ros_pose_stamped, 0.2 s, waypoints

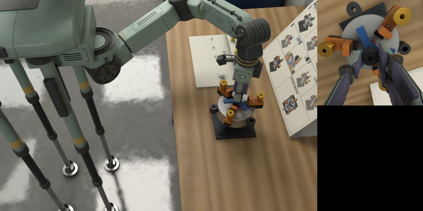R 678 -171 166, 0 0 -100, 42 91 0, 26. Base. Camera 409 -854 1009, 1 61 -79, 100 -6 -4
pose: {position: {x: 0.6782, y: -0.1708, z: 0.1659}, orientation: {x: 0.213, y: 0.977, z: 0.001, w: 0.001}}
gripper: {position: 0.0260}
base: {forward: 0.0000, left: 0.0000, turn_left: 0.000}

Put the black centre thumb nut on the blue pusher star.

pose: {position: {x: 0.6782, y: -0.1699, z: 0.1660}, orientation: {x: 0.447, y: 0.894, z: 0.001, w: 0.001}}
gripper: {position: 0.0172}
base: {forward: 0.0000, left: 0.0001, turn_left: 0.000}
